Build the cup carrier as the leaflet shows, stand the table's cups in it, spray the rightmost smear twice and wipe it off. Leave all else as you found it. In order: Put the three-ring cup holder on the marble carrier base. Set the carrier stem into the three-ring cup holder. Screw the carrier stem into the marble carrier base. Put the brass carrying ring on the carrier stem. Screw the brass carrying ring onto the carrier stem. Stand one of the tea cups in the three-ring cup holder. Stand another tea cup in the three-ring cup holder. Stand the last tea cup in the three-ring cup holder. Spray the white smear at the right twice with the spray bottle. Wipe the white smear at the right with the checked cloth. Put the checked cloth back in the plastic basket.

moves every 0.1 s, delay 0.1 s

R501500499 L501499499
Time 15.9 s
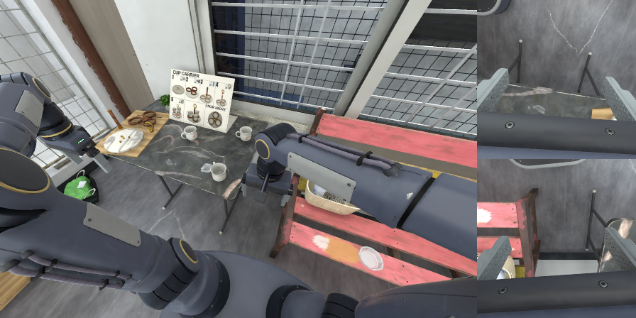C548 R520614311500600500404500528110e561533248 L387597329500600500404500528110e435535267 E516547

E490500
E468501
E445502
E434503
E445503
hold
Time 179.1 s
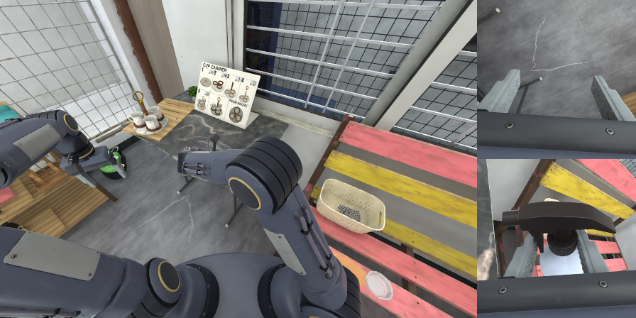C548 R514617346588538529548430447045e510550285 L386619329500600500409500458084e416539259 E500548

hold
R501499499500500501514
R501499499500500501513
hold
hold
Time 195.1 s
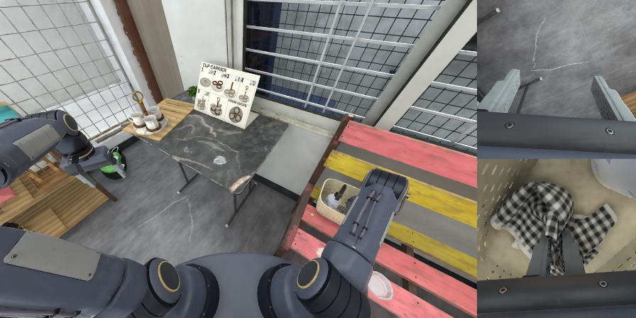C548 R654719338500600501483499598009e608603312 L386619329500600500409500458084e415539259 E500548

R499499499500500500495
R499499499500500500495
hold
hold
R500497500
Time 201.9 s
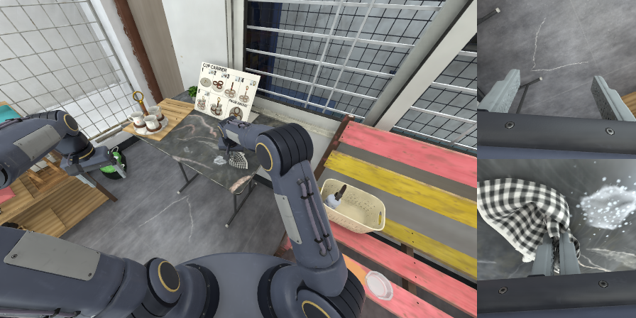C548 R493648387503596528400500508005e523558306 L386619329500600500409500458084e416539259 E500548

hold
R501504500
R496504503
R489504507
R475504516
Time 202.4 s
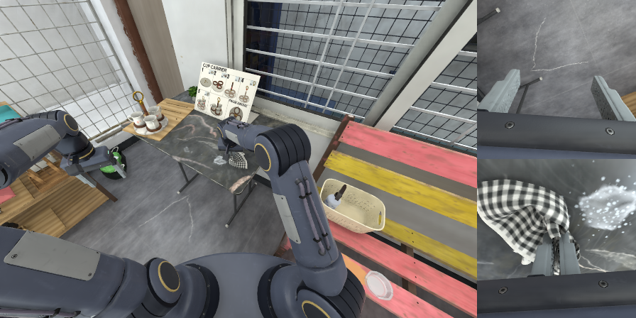C548 R492649388503596528400500509006e523559307 L386619329500600500409500458084e416539260 E500548

R463504523
R456505525
R461505518
R488505499
R517505480
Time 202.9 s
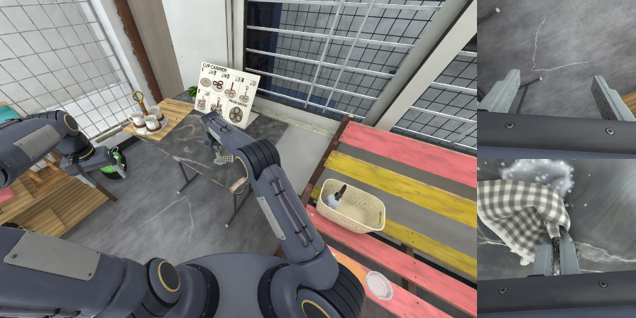C548 R474649398503596528400501509006e512575314 L386619329500600500409500458084e416539259 E500548

R538504468
R542504468
R525504476
R502505486
R478505503
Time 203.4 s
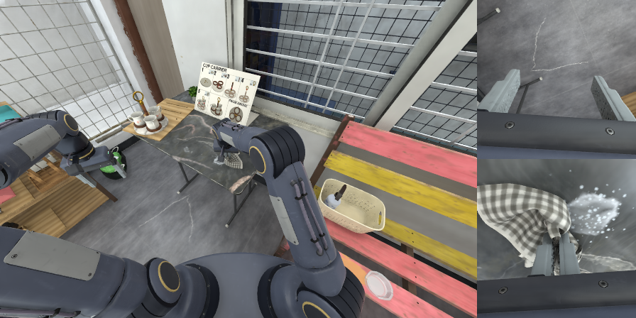C548 R487649386502596529400499508005e520560307 L386619329500600500409500458084e416539260 E500548

R463505516
R458506519
R465506511
R492505494
R523505478
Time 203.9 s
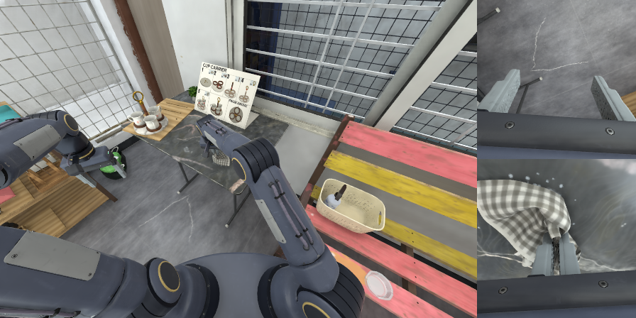C548 R471650392503596529400501509005e510572311 L386619329500600500409500458084e416539259 E500548

R543505468
R544505469
R520505478
R493505491
R470505508
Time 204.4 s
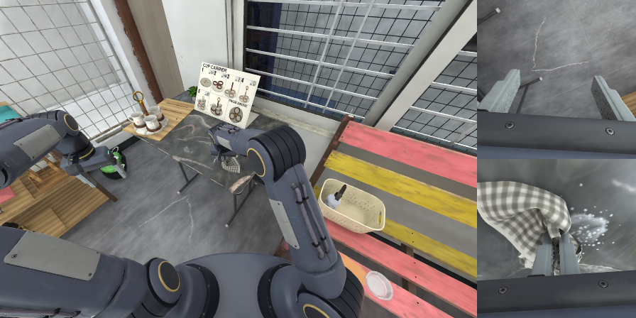C548 R484650381502596529400500508005e518558304 L386619329500600500409500458084e416539260 E500548

R461505519
R462506516
R472506504
R500505488
R527505476
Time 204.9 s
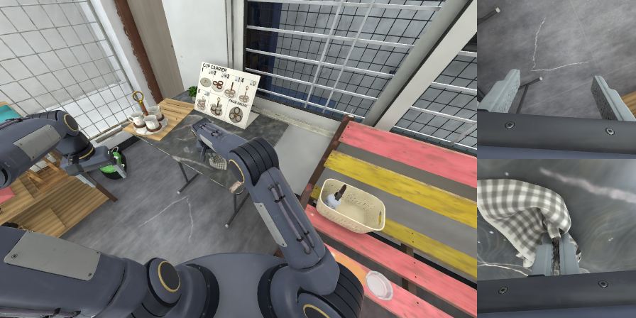C548 R468650386503596529400501509005e509569308 L386619329500600500409500458084e416539259 E500548

R545505469
R543505469
R515505482
R484505498
R463505514
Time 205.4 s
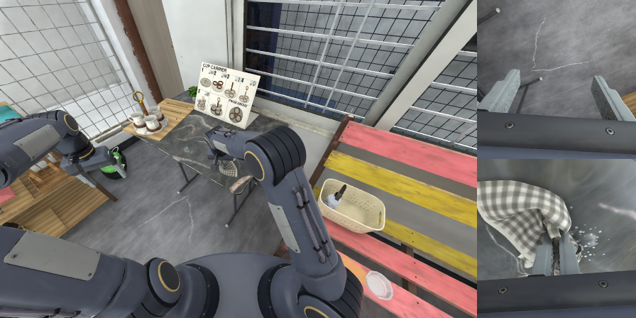C548 R480650376502596529400500508005e517556300 L386619329500600500409500458084e416539260 E500548

R459506521
R468506513
R481505498
R507505483
R531505473
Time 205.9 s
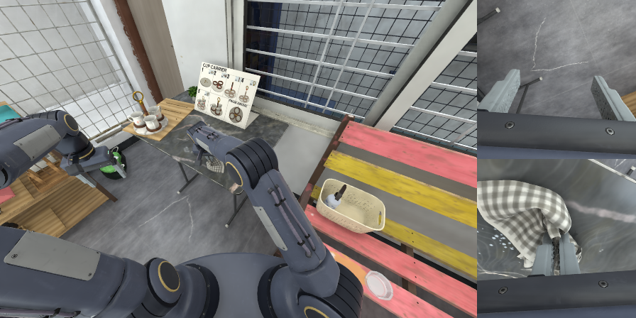C548 R466650381503596529400500509005e507567305 L386619329500600500409500458084e416539259 E500548

R545505469
R543505471
R529505481
hold
hold
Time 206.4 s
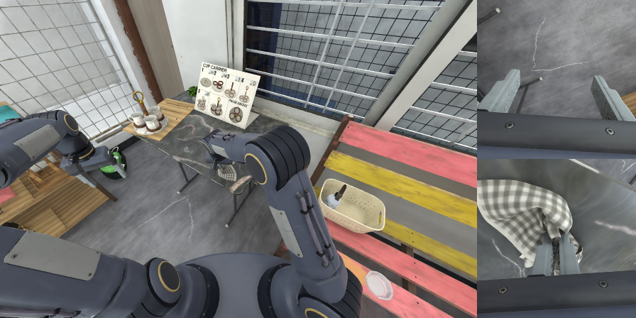C548 R481650370502596529400499508005e517553297 L386619329500600500409500458084e416539260 E500548

hold
R502497498499500500500
R504492497499500499500
R508484497499501499500
R513475498499503499500
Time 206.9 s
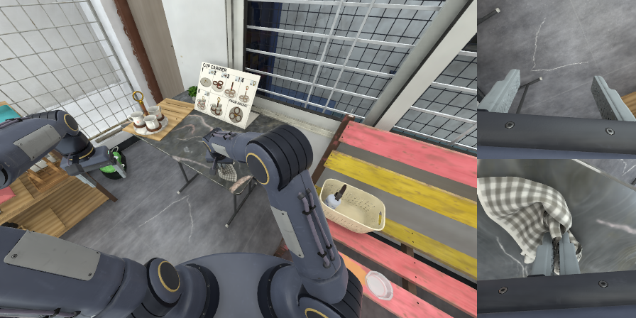C548 R482648369503596528400500508005e518552296 L386619329500600500409500458084e416539259 E500548

R521468498499505500500
R528467498498507500500
R538470497498509500500
R544474497497511500500
R548478497497512500500
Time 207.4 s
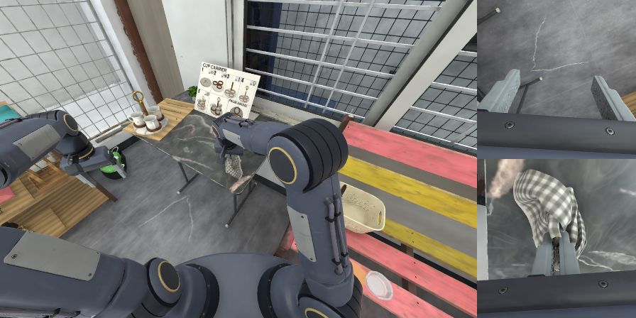C548 R495633368506597525402501519005e526546291 L386619329500600500409500458084e416539259 E500548

R550480497498512500500
R550485496498512500500
R551489497498512501500
R553493498497512501500
R554496498497512501500
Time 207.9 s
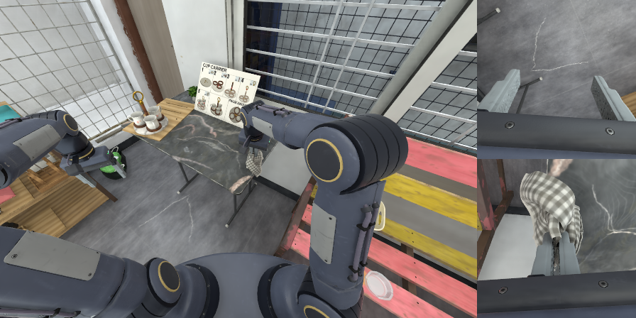C548 R520625367509598519408501540005e539540287 L386619329500600500409500458084e416539259 E500548

R554497497498512501500
R553497498498512501500
R553496498498512501500
R552497497498512501500
R546497497498511501500
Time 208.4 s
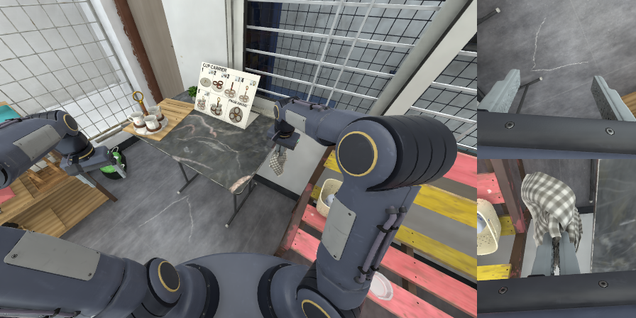C548 R547624366511599513418501558005e550539286 L386619329500600500409500458084e416539259 E500548

R538498497498509501500
R527498498499506500500
R518498498500504500500
R510498499
R504499499500501500500
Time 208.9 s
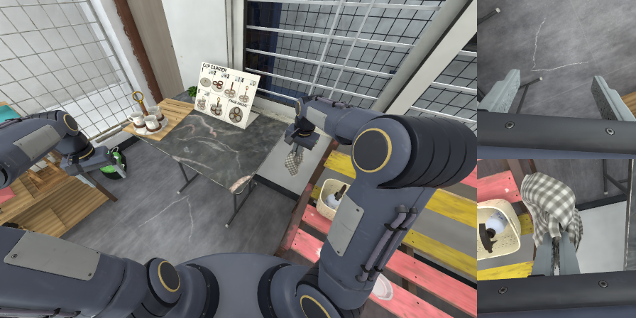C548 R562623366511599510426501567005e556539286 L386619329500600500409500458084e416539259 E500548

hold
hold
hold
hold
hold
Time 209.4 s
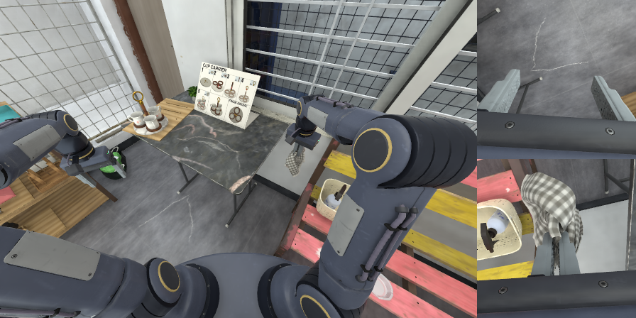C548 R562623366511599509426502567005e556539286 L386619329500600500409500458084e416539259 E500548

R505501498500501500500
R511503496500503500500
R520505494500504501500
R527507491500506502500
R535510488499508502500
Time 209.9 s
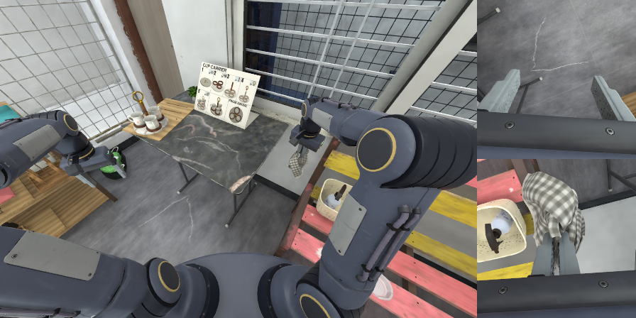C548 R568625364511599509429501570005e557539286 L386619329500600500409500458084e416539259 E500548

R542513486499509502500
R547514485499509502500
R549514485499510502500
R547514486499510501500
R547514486500510501500
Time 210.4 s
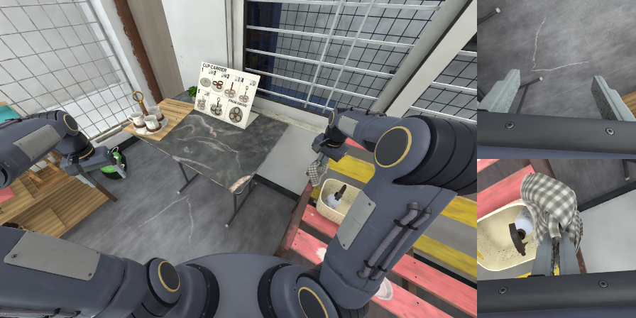C548 R590631357508600505441500581005e565540286 L386619329500600500409500458084e416539259 E500548

R548514484500510502500
R549513484499510502500
R548513484499510502500
R547515484499510502500
R547515484500510502500
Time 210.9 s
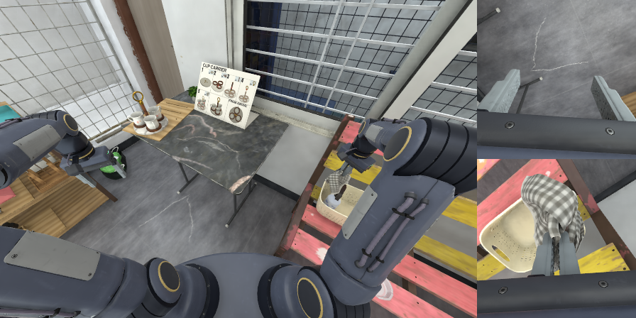C548 R614639350505600503456500590005e573544289 L386619329500600500409500458084e416539259 E500548

R547515485499510502500
R548514485499510501500
R549515485499510501500
R547515486500509501500e522522515
R543516487500509502500
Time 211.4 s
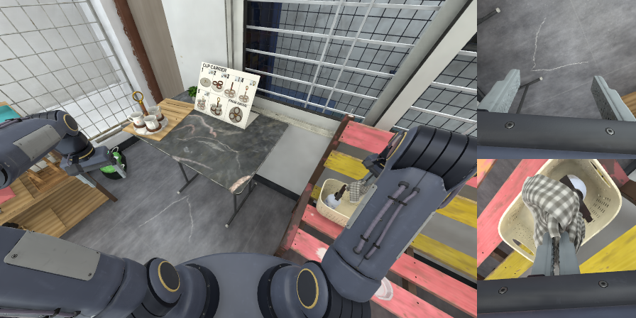C548 R638647343502600500472500596005e583552296 L386619329500600500409500458084e415539259 E500548

R536521488500508501500
R527528490500506501500
R517538493500504500500
R511544495500502500500
R505548497
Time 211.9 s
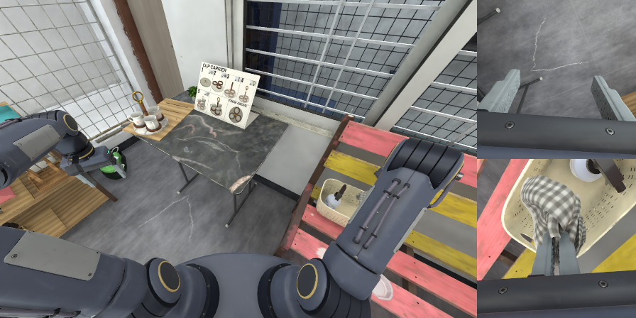C548 R653662338500600500483500598005e594564302 L386619329500600500409500458084e415539259 E500548

R502550498
R500549499
R499546500
R499544500
R499541500
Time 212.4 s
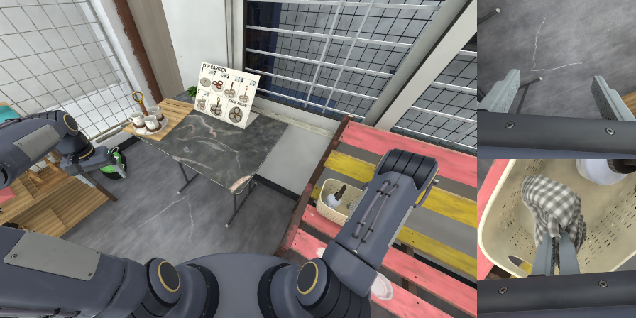C548 R654687338500600500483500599005e600577308 L386619329500600500409500458084e415539259 E500548

R500538499
R500534500
R500532500
R499529500
R500526499
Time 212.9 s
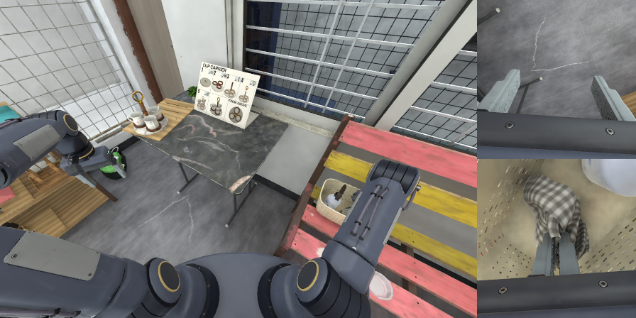C548 R654706338500600500483500599005e605591311 L386619329500600500409500458084e415539259 E500548

R500522499
R501515499
R500510499
hold
hold
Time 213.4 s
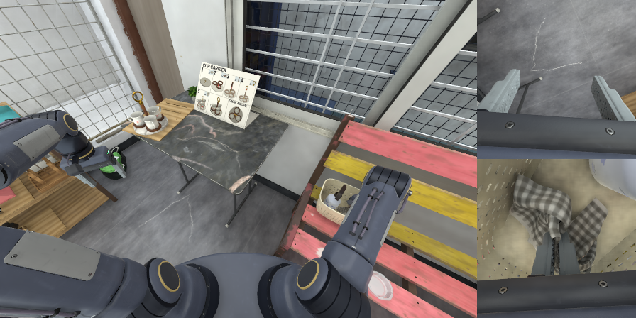C548 R654715338500600500483500599005e607599312 L386619329500600500409500458084e415539259 E500548

hold
R500499499500500500540
R500499499500500500540
R500499499500500500540
R499499500500500500536
hold
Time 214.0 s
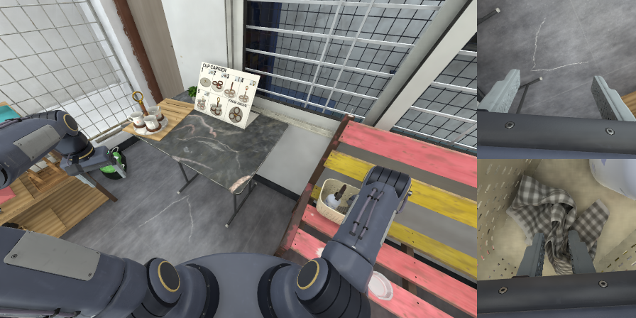C548 R654715337500600500483500598034e607599312 L386619329500600500409500458084e415539259 E500548

hold
R500499499
R500494500
R500487500
R500476501
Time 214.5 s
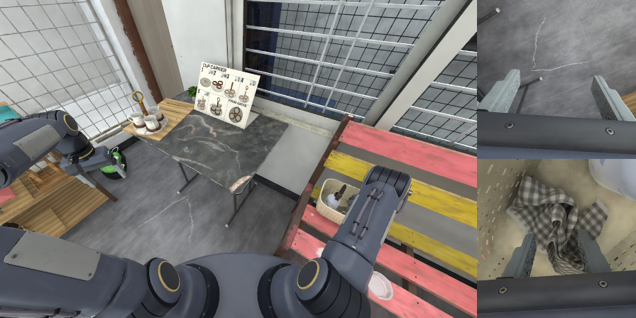C548 R654714338500600500483500598048e606599312 L386619329500600500409500458084e415539259 E500548

R500468500
R501462500
R501460499
R502458499
R501458499
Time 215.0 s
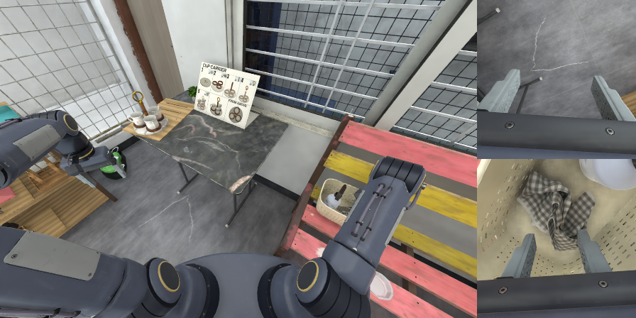C548 R654697338500600500483500598048e604587310 L386619329500600500409500458084e415539259 E500548

R500459499e489476495
R498457499
R495456496
R493454493
R488452491
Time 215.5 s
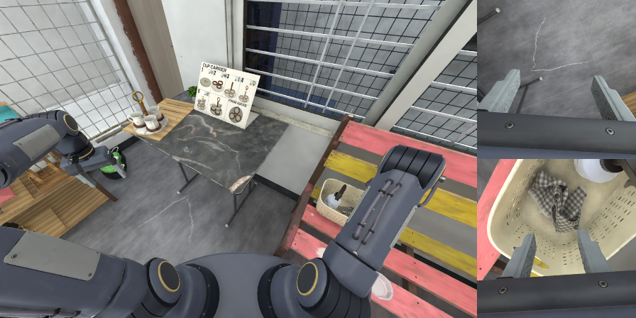C548 R654675337500600500483500598048e598573306 L386619329500600500409500458084e415539259 E500548

R485449489
R483450488
R483449487
R485452487
R487455487
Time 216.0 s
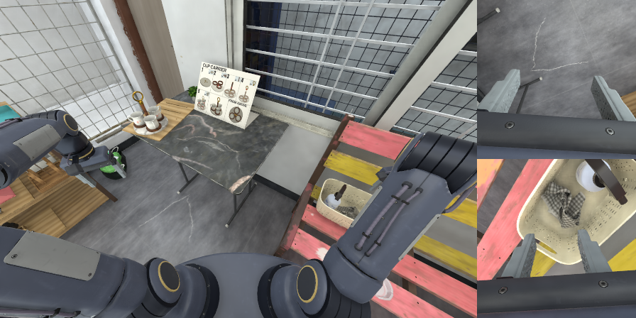C548 R646649332500600500483500598048e589555295 L386619329500600500409500458084e415539259 E500548

R489468490
R492478494
R496489497
hold
hold
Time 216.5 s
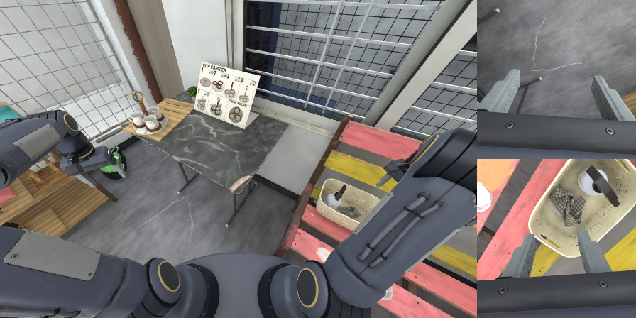C548 R642637328500600500483500598048e584546286 L386619329500600500409500458084e415539260 E500548

hold
hold
hold
hold
hold
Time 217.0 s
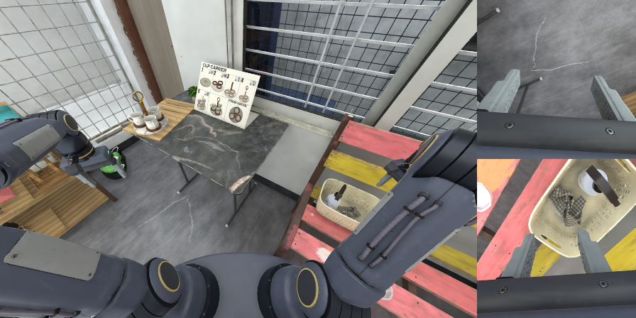C548 R642637328500600500483500598048e584547286 L386619329500600500409500458084e415539259 E500548

hold
hold
